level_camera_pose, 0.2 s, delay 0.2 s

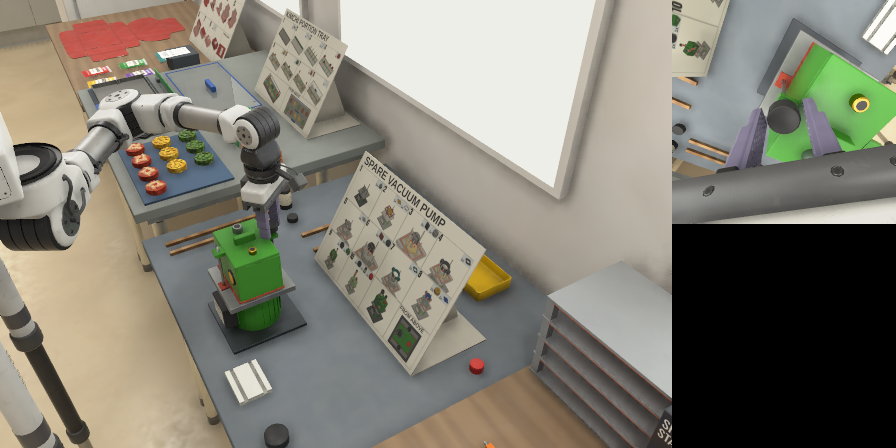R -158 723 962, 1 100 0, -33 0 -94, 38. Base. Camera 953, -2 60 80, 100 3 0
R460681490501600500467500406038 B500500500

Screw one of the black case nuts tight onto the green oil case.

R460681490501600500504500400038
